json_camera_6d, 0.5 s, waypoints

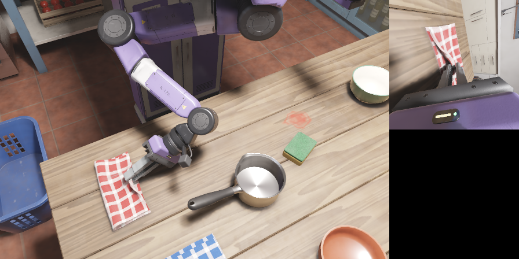R -179 133 885, -78 59 21, -49 -34 -80, 12. Camera 823, 0 -61 -80
{"arm": {"position": [-0.179, 0.133, 0.885], "rotation": [0.404, 0.726, -0.556, -0.485, -0.345, -0.804], "gripper": 0.012}}

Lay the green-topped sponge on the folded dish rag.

{"arm": {"position": [-0.169, 0.129, 0.887], "rotation": [0.404, 0.726, -0.556, -0.484, -0.346, -0.804], "gripper": 0.028}}
